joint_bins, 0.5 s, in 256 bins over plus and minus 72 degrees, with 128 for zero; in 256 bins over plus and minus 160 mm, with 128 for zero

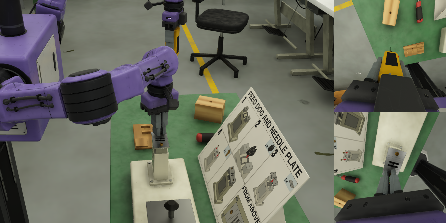R joints 115 34 69 110 80 92 102, 443 -84 186, 0 0 -100, -86 -52 0, 8. L joints 163 10 -2 100 10 -75 0, 492 309 294, 0 1 -100, -35 -94 0, 46. Torso joints 728. Base. Camera 424 -1017 812, 4 85 -52, 100 -3 2

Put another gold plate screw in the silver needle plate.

127 128 129 129 126 129 158 16 128 128 128 128 128 128 128 99 128 128 128 128
